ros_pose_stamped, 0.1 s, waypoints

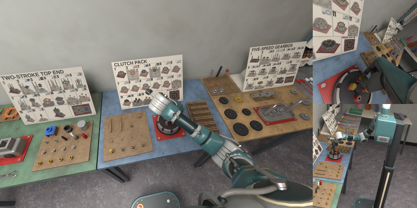R 505 -179 902, 1 -1 -100, 47 -88 1, 1, tips 15 35 124, 16 57 125, 6 45 63, -10 43 56, -22 42 51. Base. Head -11 53. Camera 126 -18 1527, 59 -11 -80, -19 -98 0
pose: {position: {x: 0.5047, y: -0.1788, z: 0.9024}, orientation: {x: 0.970, y: 0.242, z: 0.003, w: 0.004}}
gripper: {position: 0.0010}
thumb: {thumb_x: 0.0152, thumb_y: 0.0350, thumb_z: 0.1242}
index: {index_x: 0.0159, index_y: 0.0571, index_z: 0.1255}
middle: {middle_x: 0.0063, middle_y: 0.0450, middle_z: 0.0632}
ring: {ring_x: -0.0101, ring_y: 0.0433, ring_z: 0.0555}
little: {little_x: -0.0222, little_y: 0.0423, little_z: 0.0509}
base: {forward: 0.0000, left: 0.0000, turn_left: 0.000}
head: {pan: -0.192, tilt: 0.924}

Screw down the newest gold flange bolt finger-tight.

pose: {position: {x: 0.5047, y: -0.1788, z: 0.9024}, orientation: {x: 0.948, y: 0.317, z: 0.002, w: 0.003}}
gripper: {position: 0.0000}
thumb: {thumb_x: 0.0152, thumb_y: 0.0355, thumb_z: 0.1237}
index: {index_x: 0.0159, index_y: 0.0567, index_z: 0.1250}
middle: {middle_x: 0.0062, middle_y: 0.0445, middle_z: 0.0630}
ring: {ring_x: -0.0102, ring_y: 0.0435, ring_z: 0.0553}
little: {little_x: -0.0218, little_y: 0.0423, little_z: 0.0510}
base: {forward: 0.0003, left: 0.0002, turn_left: 0.001}
head: {pan: -0.204, tilt: 0.916}
